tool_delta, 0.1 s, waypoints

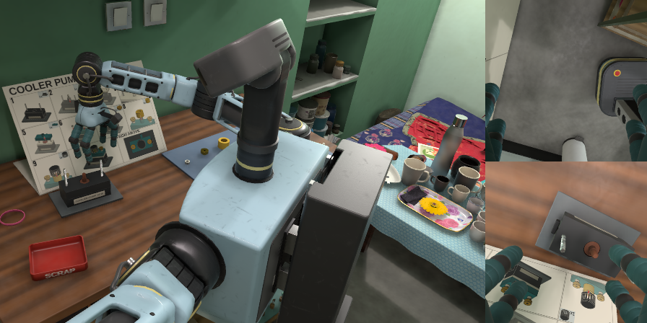R -318 661 1014, 2 100 -1, -46 0 -89, 74, tips 19 -45 131, 19 45 131, -19 45 131, -19 -45 131. L -400 590 313, 0 100 0, 44 0 90, 112, tips 19 66 131, 19 -66 131, -19 -66 131, -19 66 131. Base. Camera 811, 6 55 84, 99 -11 0

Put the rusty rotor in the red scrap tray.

R474532512500497504500t500500500i500500500m500500500r500500500 L500499500500500500500 B500500500
